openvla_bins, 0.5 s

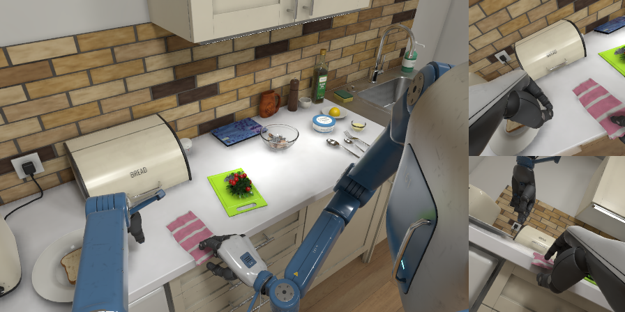R -83 309 1052, -63 18 75, -36 -93 -7, 24, tips 21 35 176, 21 99 178, 9 61 106, -14 57 94, -30 55 84. L -272 228 978, 20 72 67, 58 46 -67, 0, tips 20 -58 175, 25 -75 179, 9 -62 97, -14 -59 86, -30 -57 78. Camera 1765, -2 -82 -58

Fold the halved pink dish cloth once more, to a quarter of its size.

124 116 125 112 136 120 44 128 128 128 128 128 128 128 128 128 128 128 128 128 128 128 128 128 128 128 128 128 0 128 128 128 128 128 128 128 128 128 128 128 128 128 128 128
